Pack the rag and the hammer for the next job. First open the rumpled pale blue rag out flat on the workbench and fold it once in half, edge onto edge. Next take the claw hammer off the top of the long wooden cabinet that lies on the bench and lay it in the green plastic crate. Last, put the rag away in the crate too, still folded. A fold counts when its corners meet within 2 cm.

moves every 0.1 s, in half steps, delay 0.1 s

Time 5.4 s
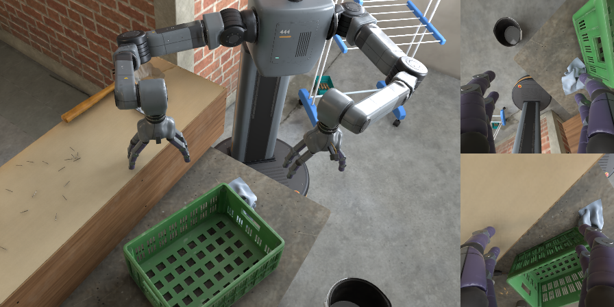C550 R461770472500600500597500523151t522413676i522587676m478587676r478413676e430738567 L585770471500600500403500477151t522588676i522412676m478412676r478588676e663729539

hold
R500496500 L500496500
R500484500e500486500 L500486500e500486500
R502470501e500470500 L502470501e500470500
R501458503e500460500 L502458501e500460500
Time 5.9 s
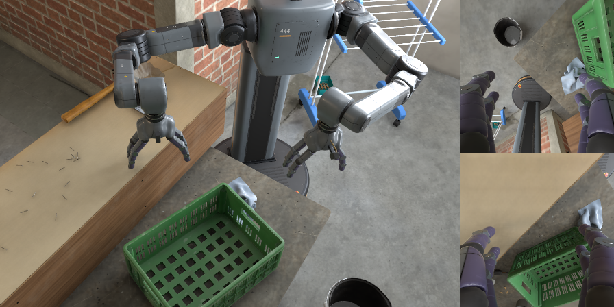C550 R461768472500600500597500523151t522413676i522587676m478587676r478413676e430737567 L585768471500600500403500477151t522588676i522412676m478412676r478588676e663727539

R501450503e500454500 L501448503e500456500
R500448500e500452500 L499450502e500454500
R500454500e500454500 L500454500e500454500
R500456500e500456500 L500456500e500454500
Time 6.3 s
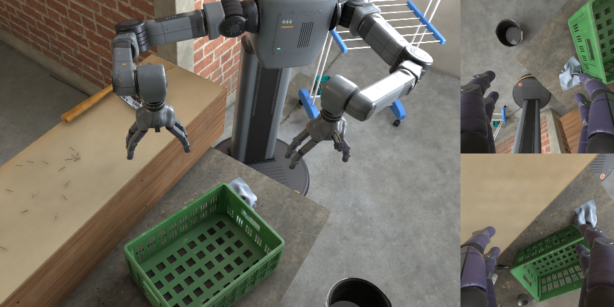C550 R461756472500600500597500523151t522413676i522587676m478587676r478413676e430724567 L585756471500600500403500477151t522588676i522412676m478412676r478588676e663715539

R500454500e500454500 L500454500e500454500
R500454500e500454500 L502454501e500456500
R500456500e500456500 L502456501e500456500
R500458500e500458500 L500458500e500458500
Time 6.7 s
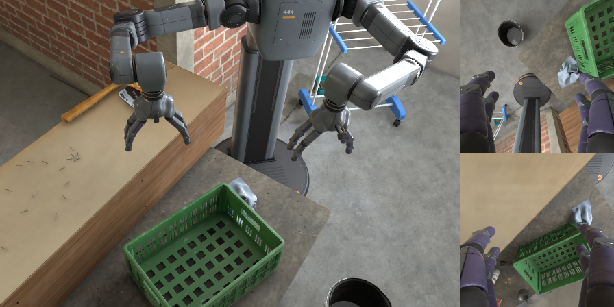C550 R461746472500600500597500523151t522413676i522587676m478587676r478413676e430714567 L585746471500600500403500477151t522588676i522412676m478412676r478588676e663705539

R500460500e500460500 L500460500e500458500
R500462500e499462502 L500462500e502460501
R501472503e501468503 L500472500e504466501
R501486503 L499484502e502480501
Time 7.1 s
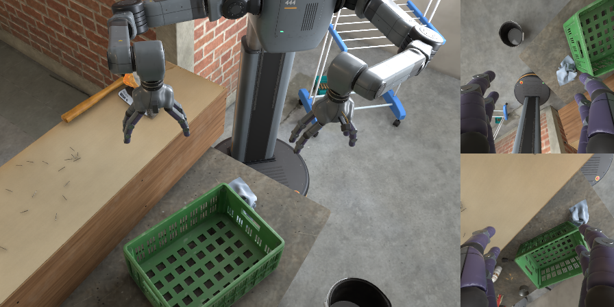C550 R461739472500600500597500523151t522413676i522587676m478587676r478413676e430708567 L585739471500600500403500477151t522588676i522412676m478412676r478588676e663699539

L502496501
hold
hold
L500498500
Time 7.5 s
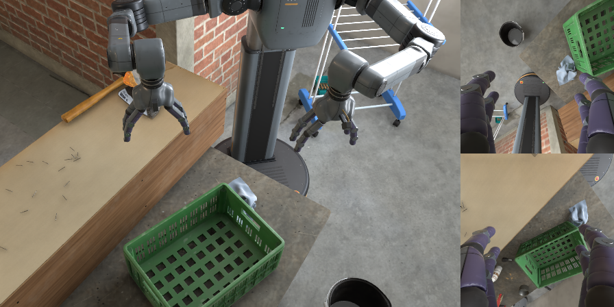C550 R461738472500600500597500523151t522413676i522587676m478587676r478413676e430706568 L585738471500600500403500477151t522588676i522412676m478412676r478588676e663696539

Rt500502500i500499500m500499500r500501500 Lt500498500i500502500m500502500r500498500
R506504502500490500500t500505501i500493502m500493502r500507502 L488512509500490500500t500495500i500505500m500505500r500495500
R513514505500474500500t500501500i500499500m500499500r500501500 L471530515500474500500t500494500i500506500m500506500r500494500
R517522506500466500500t500504499i500496499m500496499r500504499 L462542518500466500500i500505500m500505500r500495500
